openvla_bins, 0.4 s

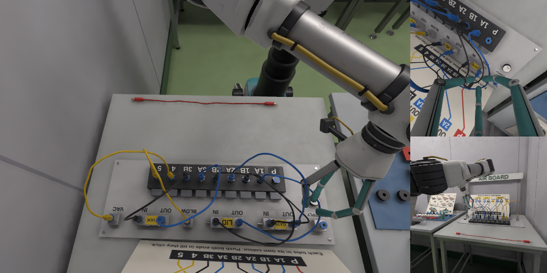R 243 152 495, -18 71 68, 98 11 16, 20, tips 0 -16 199, 14 8 200, -14 8 200. Base. Camera 654, -1 -43 -90

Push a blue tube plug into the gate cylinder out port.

130 122 123 128 128 128 29 128 128 128 128 128 128 128 128 128 128 128 128
